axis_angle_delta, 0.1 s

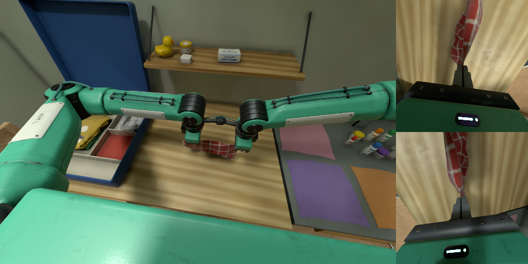R 471 -95 153, 18 0 -98, 98 -1 18, 2. L 470 73 155, 18 0 -98, -98 0 -18, 2. Base. Head 9 52. Camera 131 12 646, 61 9 -79, 15 -99 0

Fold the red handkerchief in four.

right position: -1.9 -0.1 -1.5; rotation: -0.04 -1.00 0.00 2.5; gripper: 0.0
left position: -1.9 0.0 -1.5; rotation: -0.04 -1.00 0.00 2.5; gripper: 0.0
head: -0.2 0.0
